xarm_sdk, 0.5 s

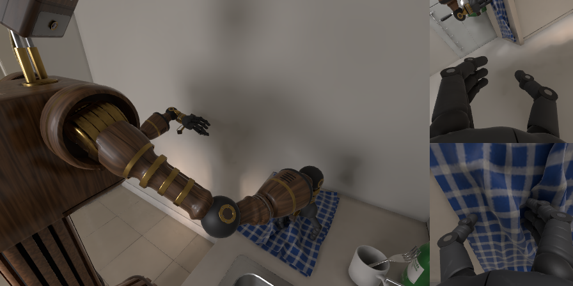R 479 -654 928, 0 1 -100, 7 100 1, 87, tips 0 -54 145, 23 51 146, 0 50 147, -23 51 147. L 664 -76 1122, 13 -95 -27, 48 30 -82, 49, tips 0 34 145, 23 -33 147, 0 -32 147, -23 -33 147. Camera -137 -731 1569, 72 53 -45, 59 -81 -2
right.set_servo_cartesian([479.3, -653.6, 928.4, 179.6, -0.1, 176.2])
right.set_gripper_position(585)
right.move_thumb(0.0, -54.4, 144.9)
right.move_index(23.0, 50.5, 146.4)
right.move_middle(0.0, 50.1, 146.6)
right.move_ring(-23.0, 50.9, 146.5)
left.set_servo_cartesian([664.5, -76.1, 1122.3, -108.4, 29.7, 178.1])
left.set_gripper_position(330)
left.move_thumb(0.0, 34.2, 144.9)
left.move_index(23.0, -32.5, 146.7)
left.move_middle(0.0, -32.5, 146.7)
left.move_ring(-23.0, -32.5, 146.7)

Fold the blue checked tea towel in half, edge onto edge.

right.set_servo_cartesian([480.0, -647.5, 926.9, 179.4, -0.2, 176.2])
right.set_gripper_position(729)
right.move_thumb(0.0, -66.0, 144.0)
right.move_index(23.0, 65.4, 145.6)
right.move_middle(0.0, 65.1, 145.8)
right.move_ring(-23.0, 65.3, 145.7)
left.set_servo_cartesian([665.0, -76.6, 1121.9, -108.5, 29.7, 178.1])
left.set_gripper_position(332)
left.move_index(23.0, -32.6, 146.7)
left.move_middle(0.0, -32.7, 146.7)
left.move_ring(-23.0, -32.7, 146.7)
